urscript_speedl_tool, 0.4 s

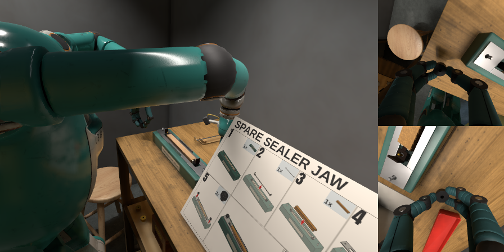R 136 415 661, -1 100 -1, 38 1 93, 14, tips 0 -16 143, 12 17 146, -12 14 145. L -178 415 896, 0 100 0, 82 0 -57, 14, tips 0 16 144, 12 -16 146, -12 -14 146. Base. Camera 486, 2 42 91, 100 -5 0

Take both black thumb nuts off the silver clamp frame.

speedl(in_tool([-0.005, 0.011, 0.111, 0.00, 0.00, 0.00]), a=5) # right
rq_move(254) # right
set_thumb([0.000, -0.001, 0.003]) # right
set_index([0.000, 0.000, 0.000]) # right
set_middle([0.000, 0.000, 0.000]) # right
speedl(in_tool([-0.003, -0.012, 0.107, 0.00, 0.00, 0.00]), a=5) # left
rq_move(255) # left
set_thumb([0.000, 0.000, 0.000]) # left
set_index([0.000, 0.000, 0.000]) # left
set_middle([0.000, 0.000, 0.000]) # left
set_base([0.000, 0.000, 0.000])
